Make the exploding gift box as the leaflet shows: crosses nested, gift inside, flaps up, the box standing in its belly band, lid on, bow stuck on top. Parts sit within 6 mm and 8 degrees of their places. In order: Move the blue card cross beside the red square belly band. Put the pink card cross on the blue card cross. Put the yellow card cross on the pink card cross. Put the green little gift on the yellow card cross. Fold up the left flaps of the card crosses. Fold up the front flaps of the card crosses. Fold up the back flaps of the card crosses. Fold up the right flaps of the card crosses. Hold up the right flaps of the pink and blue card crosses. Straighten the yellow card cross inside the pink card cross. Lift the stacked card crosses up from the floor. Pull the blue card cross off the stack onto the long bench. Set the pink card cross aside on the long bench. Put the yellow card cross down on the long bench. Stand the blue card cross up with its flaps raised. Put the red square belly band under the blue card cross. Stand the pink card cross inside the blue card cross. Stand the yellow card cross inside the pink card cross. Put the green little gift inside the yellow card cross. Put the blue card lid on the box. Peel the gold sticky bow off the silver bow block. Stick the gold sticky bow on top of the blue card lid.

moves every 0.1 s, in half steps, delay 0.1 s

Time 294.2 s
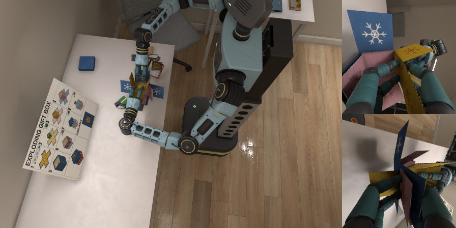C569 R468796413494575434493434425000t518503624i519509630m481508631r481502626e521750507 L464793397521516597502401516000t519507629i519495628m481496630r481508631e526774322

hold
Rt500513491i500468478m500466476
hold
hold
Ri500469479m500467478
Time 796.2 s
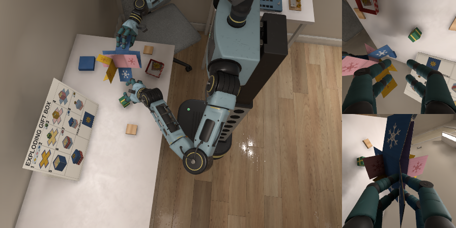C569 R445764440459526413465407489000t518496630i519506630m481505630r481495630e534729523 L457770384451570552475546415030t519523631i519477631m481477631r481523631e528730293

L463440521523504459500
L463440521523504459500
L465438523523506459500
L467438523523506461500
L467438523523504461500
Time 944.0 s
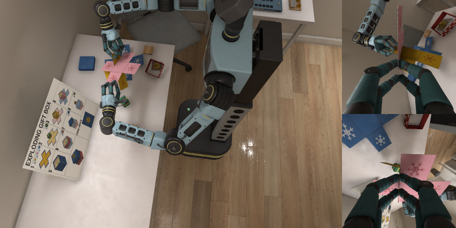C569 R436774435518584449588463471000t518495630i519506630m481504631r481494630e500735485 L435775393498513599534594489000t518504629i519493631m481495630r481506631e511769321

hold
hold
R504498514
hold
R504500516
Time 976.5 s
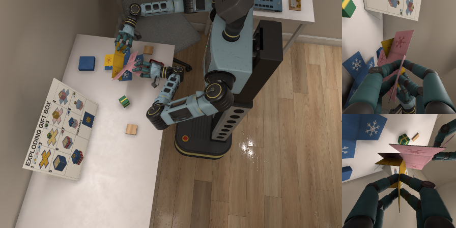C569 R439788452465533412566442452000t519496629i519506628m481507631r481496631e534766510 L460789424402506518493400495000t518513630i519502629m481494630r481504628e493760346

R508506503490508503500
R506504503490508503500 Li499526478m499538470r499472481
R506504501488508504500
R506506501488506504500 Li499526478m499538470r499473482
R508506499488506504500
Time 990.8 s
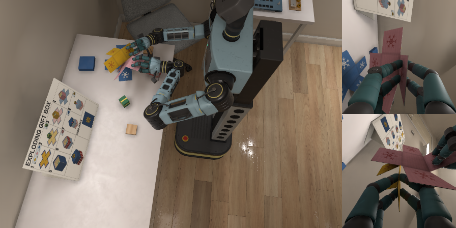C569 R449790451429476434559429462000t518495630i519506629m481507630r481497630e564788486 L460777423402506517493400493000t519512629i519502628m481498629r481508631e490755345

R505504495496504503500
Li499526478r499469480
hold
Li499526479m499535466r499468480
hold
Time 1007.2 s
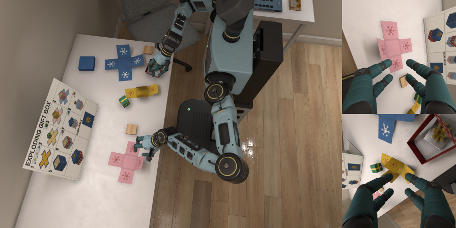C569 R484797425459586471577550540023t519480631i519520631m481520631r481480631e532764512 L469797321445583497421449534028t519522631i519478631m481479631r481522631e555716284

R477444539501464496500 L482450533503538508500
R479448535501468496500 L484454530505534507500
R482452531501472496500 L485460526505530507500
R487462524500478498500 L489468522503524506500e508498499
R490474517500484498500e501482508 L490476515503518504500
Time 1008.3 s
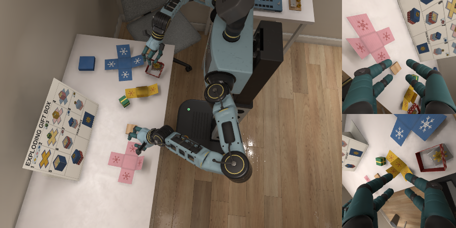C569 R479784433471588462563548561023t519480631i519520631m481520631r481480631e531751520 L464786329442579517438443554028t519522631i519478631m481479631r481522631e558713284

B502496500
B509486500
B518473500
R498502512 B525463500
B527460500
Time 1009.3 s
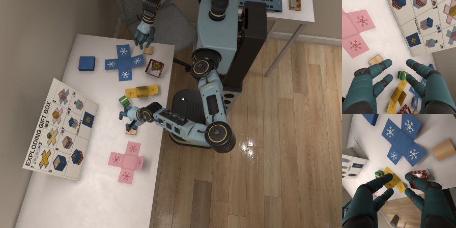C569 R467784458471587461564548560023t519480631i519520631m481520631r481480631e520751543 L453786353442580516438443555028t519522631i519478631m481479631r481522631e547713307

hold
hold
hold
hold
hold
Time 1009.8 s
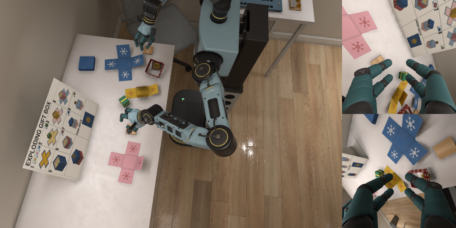C569 R468784456471588462564547561023t519480631i519520631m481520631r481480631e520751543 L453786351442579517438443554028t519522631i519478631m481479631r481522631e547713306

hold
R499500504497506496500t500502499i500496499m500497499r500503499
R493502511495512493500t500505499i500491498m500492498r500508498
R488504516492520487500t500501500i500497499m500498500r500502500
R486504518490526483500t500499501i500502501m500501501r500498501
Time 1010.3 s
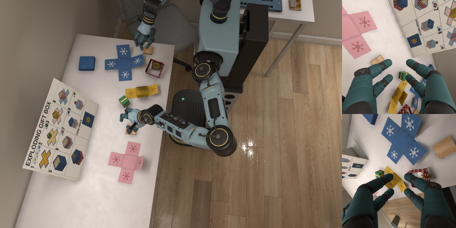C569 R468784456472588461566547559018t519482630i519517631m481518630r481483630e521751543 L454786351441579517438443554028t519522631i519478631m481479631r481522631e547713306

R485504520487530482500
R485506522487532480500
R485506522487532480500t500499500i500502500
R485506524487532480500m500501500
R485506524487532480500
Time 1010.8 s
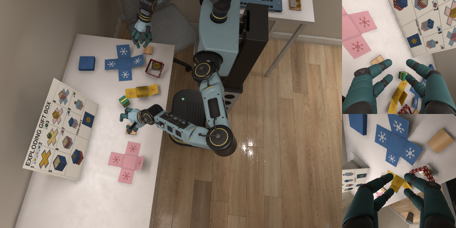C569 R464785460475588460582541540021t519481631i519518631m481518631r481481631e522752543 L454786351441579517438443554028t519522631i519478631m481479631r481522631e547713306

R485506524487534480500
R483506523487534480500
R485506522487532478500
R483506523487532478500
R485506524487532480500
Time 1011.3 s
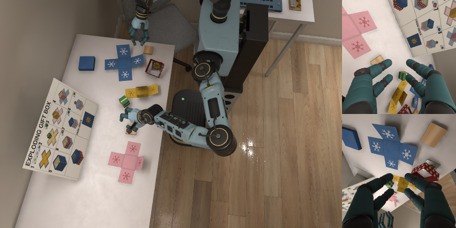C569 R460786465479588457594530516022t519481631i519519631m481519631r481481631e523752544 L454786351441579517438443554028t519522631i519478631m481479631r481522631e547713306

R483506525489534479500
R483506525489534479500
R483504523487532480500
R485504522487532480500
R485504522487532480500
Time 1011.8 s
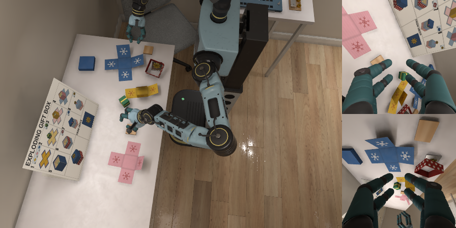C569 R456788470482587454598516491022t519481631i519519631m481519631r481481631e524753544 L454786351441579517438443554028t519522631i519478631m481479631r481522631e547713306

R485506524487532480500
R483506523487534480500
R483506523487534480500
R485506522487534480500
R485506524487532478500
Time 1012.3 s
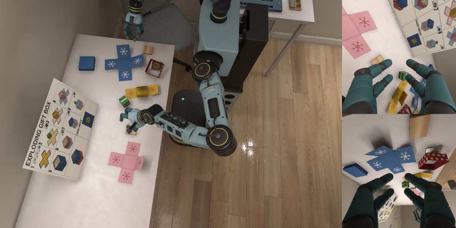C569 R453789474484585449595499468022t519481631i519519631m481519631r481481631e525753544 L454786351441579517438443554028t519522631i519478631m481479631r481522631e547713306

R487506524487532478500
R485506524487532480500
R485506522489532479500
R485506522489532479500
R483508523487532480500
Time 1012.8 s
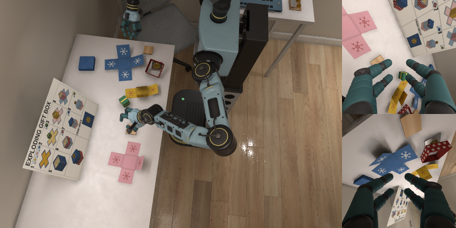C569 R449791479484582445583481448022t519481631i519519631m481519631r481481631e526754544 L454786351441579517438443554028t519522631i519478631m481479631r481522631e547713306

R483512523487534480500
R485518520487534480500
R486526516487534480500
R485532512487532480500
R485534510487532480500
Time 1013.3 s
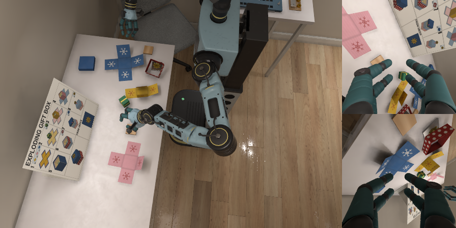C569 R446794483484579442565464433022t519481631i519519631m481519631r481481631e526755544 L454786351441579517438443554028t519522631i519478631m481479631r481522631e547713306

R485536510487532480500
R487538512489534479500
R489538510489534479500
R489538510487534480500
R487538510487532480500
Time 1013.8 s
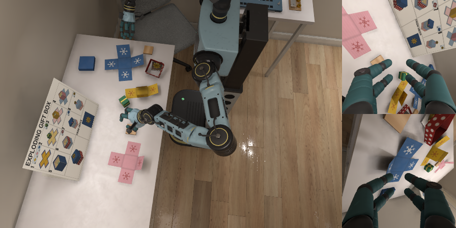C569 R442801485481577439541450424022t519481631i519519631m481519631r481481631e526758542 L454786351441579517438443554028t519522631i519478631m481479631r481522631e547713306

R487538510487532480500
R489534510489530481500
R491528507490526483500
R495522507492520487500
R497514505495514491500
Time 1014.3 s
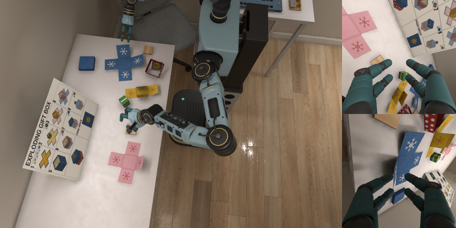C569 R440809487479574436516438423022t519481631i519519631m481519631r481481631e526761539 L454786351441579517438443554028t519522631i519478631m481479631r481522631e547713306

R500508502
R500504502500504498500
R502500500500502500500
hold
R502498500
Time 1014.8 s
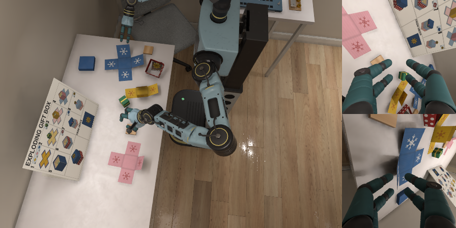C569 R439811487478574436509436424022t519481631i519519631m481519631r481481631e526762539 L454786351441579517438443554028t519522631i519478631m481479631r481522631e547713306

hold
R500502500
R499504496
R499508492
R499510490498500500500
R499512492
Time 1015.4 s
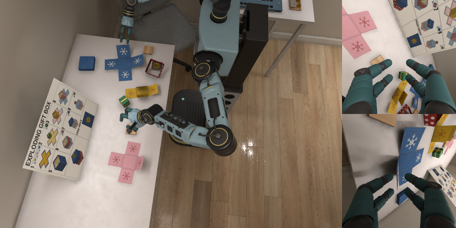C569 R439812487478574436509436424022t519481631i519519631m481519631r481481631e526762538 L454786351441579517438443554028t519522631i519478631m481479631r481522631e547713306

R499510492
R499510492
R499510490
R499510490498500500500
R499510492
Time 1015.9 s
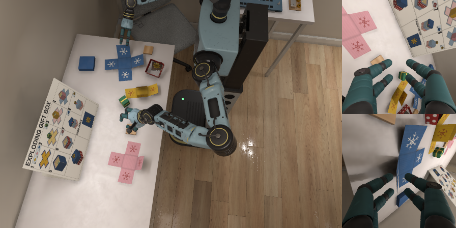C569 R438814485478573435509435424022t519481631i519519631m481519631r481481631e525764536 L454786351441579517438443554028t519522631i519478631m481479631r481522631e547713306

R499510492
R499510492
R499510490
R499508490498502500500
R499508490
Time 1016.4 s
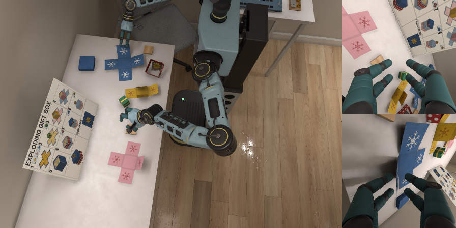C569 R437816483478572435509435425022t519481631i519519631m481519631r481481631e524765535 L454786351441579517438443554028t519522631i519478631m481479631r481522631e547713306

R499508490
R499510490
R499510490
R499510490498500500500
R499510490
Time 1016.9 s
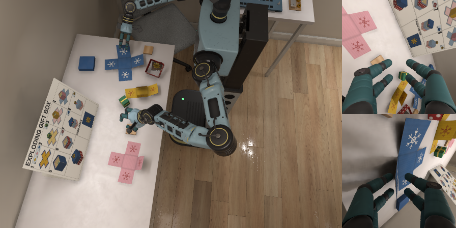C569 R437819480477572434508434425022t519481631i519519631m481519631r481481631e523766533 L454786351441579517438443554028t519522631i519478631m481479631r481522631e547713306

R499510490
R501512490
R501512492
R501510492498500500500
R499508494
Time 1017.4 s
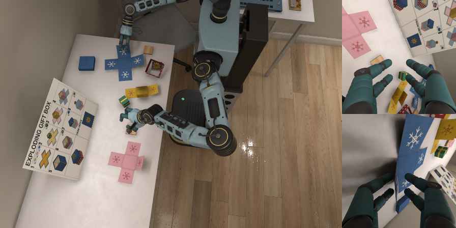C569 R436821478477571434508433426022t519481631i519519631m481519631r481481631e522767531 L454786351441579517438443554028t519522631i519478631m481479631r481522631e547713306

hold
hold
hold
hold
Rt500505500i500495500m500495500r500505500
hold
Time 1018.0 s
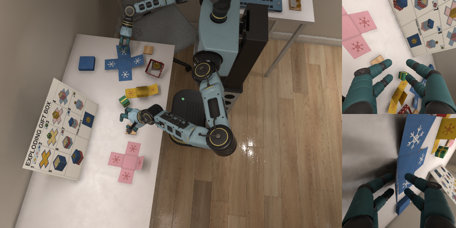C569 R436822477477571433508433426022t519481631i519519631m481519631r481481631e522768530 L454786351441579517438443554028t519522631i519478631m481479631r481522631e547713306

Rt500505500i500495500m500495500r500505500
Rt500505500i500495500m500495500r500505500
Rt500505500i500495500m500495500r500505500
Rt500505500i500495500m500495500r500505500
Rt500505500i500495500m500495500r500505500
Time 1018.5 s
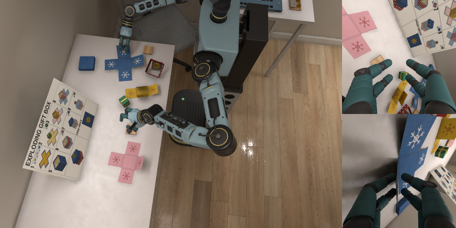C569 R436822477477571433508433426006t519489631i519511631m481511631r481489631e522768530 L454786351441579517438443554028t519522631i519478631m481479631r481522631e547713306

Rt500505500i500495500m500495500r500505500
Rt500504500i500495500m500495500r500505500
Rt500503499i500495498m500496498r500505498
Rt500508495i500486493m500487493r500514493
Rt500514491i500478486m500479486r500522486
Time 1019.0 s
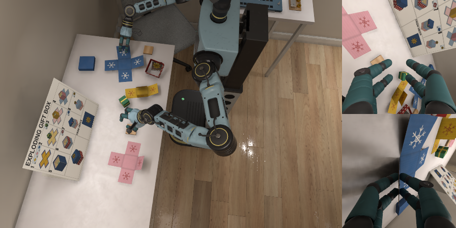C569 R436822477477571433508433426000t519494631i519507631m481507631r481493631e522768530 L454786351441579517438443554028t519522631i519478631m481479631r481522631e547713306

Rt500515491i500477485m500477486r500523485
Ri500478486r500522486
Ri500478487
R504496497506500499500
R503492495510500501500
R505490493516500502500
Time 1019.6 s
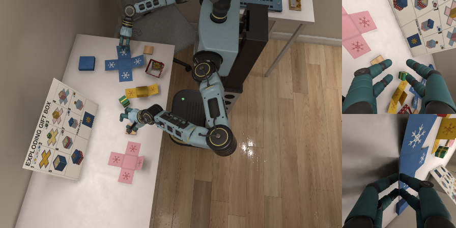C569 R436822477477571433508433426000t519495630i519506630m481506630r481495630e522767530 L454786351441579517438443554028t519522631i519478631m481479631r481522631e547713306

R505488491519500504500e494484513
R503488490521500503500
R503488490521500503500
R502488488525500503500
R504488487527500502500
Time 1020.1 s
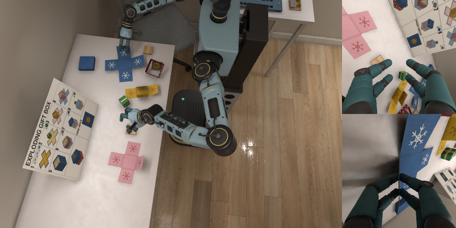C569 R436820476476579443509444418000t519495630i519506630m481506630r481495630e521765532 L454786351441579517438443554028t519522631i519478631m481479631r481522631e547713306

R504490487529500502500
R504490487531500502500
R504492485533500504500
R502492484533500504500
R504492481533500504500
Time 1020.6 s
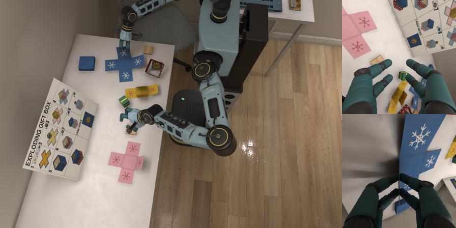C569 R437819473475588460510462408000t519495630i519506630m481506630r481495630e518762532 L454786351441579517438443554028t519522631i519478631m481479631r481522631e547713306

R504492483533500504500
R504494483533500504500
R504496483533500504500
R502496484533500504500
R502496484533500504500
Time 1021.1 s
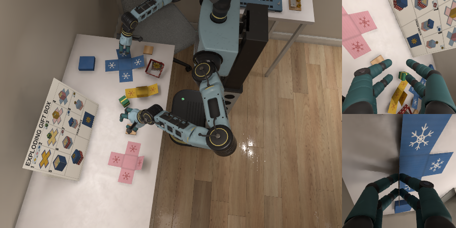C569 R437818470472594482511484402000t519495630i519506630m481506630r481495630e512761527 L454786351441579517438443554028t519522631i519478631m481479631r481522631e547713306

R504496481533500504500
R504498481533500504500
R504498483533500504500
R504500483533500504500
R504502483533500504500
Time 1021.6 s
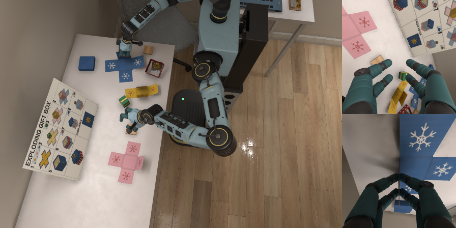C569 R437817467470595504511507401000t519495630i519506630m481506630r481495630e506761520 L454786351441579517438443554028t519522631i519478631m481479631r481522631e547713306

R504502483533500504500
R504502485531500504500
R504500487525500505500
R503500492519500504500t500513493
R503500495512500502500
